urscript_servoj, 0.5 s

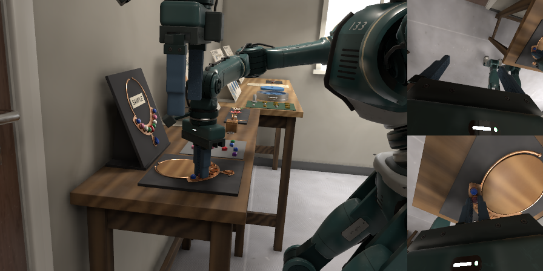R joints 80 -5 -95 70 82 -83 30, 440 103 30, -1 0 -100, 72 -69 0, 13. L joints -21 116 27 95 115 -91 17, 412 435 263, 0 0 -100, 0 -100 0, 110. Torso joints 355. Base. Camera 309 927 349, 15 -95 -26, -99 -17 4
servoj([1.4022, -0.0901, -1.6544, 1.2291, 1.4392, -1.4549, 0.5276]) # right
rq_move(226) # right
servoj([-0.3715, 2.0303, 0.4678, 1.6658, 1.9999, -1.5835, 0.2891]) # left
rq_move(0) # left
set_torso([0.355])
set_base([0.000, 0.000, 0.0000])

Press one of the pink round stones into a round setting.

servoj([1.3963, -0.0922, -1.6581, 1.2236, 1.4349, -1.4512, 0.5257]) # right
rq_move(191) # right
